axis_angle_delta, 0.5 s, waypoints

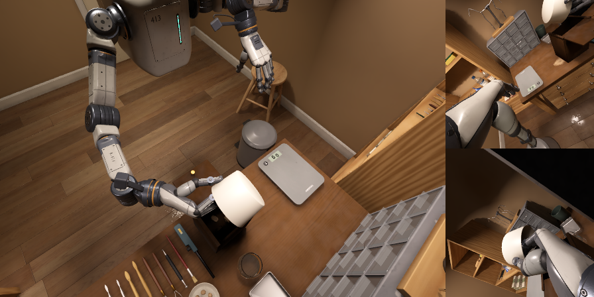R 630 -195 293, 14 98 13, 99 -13 -8, 0, tips 17 40 123, 20 54 126, 6 50 124, -11 49 121, -27 51 108. L 394 129 271, 0 0 -100, -100 0 0, 96, tips 15 12 123, 21 -106 124, 4 -106 125, -13 -107 122, -28 -104 102. Camera 761 -328 755, -37 37 -85, 63 77 6

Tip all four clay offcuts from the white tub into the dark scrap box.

right position: 0.3 2.0 0.1; rotation: -0.98 0.18 0.03 13.5; gripper: 0.0; thumb: -0.6 3.5 -2.0; index: -0.2 -2.7 -1.4; middle: -0.1 -0.8 -0.5; ring: 0.1 -0.5 -0.2
left position: 0.0 0.0 0.0
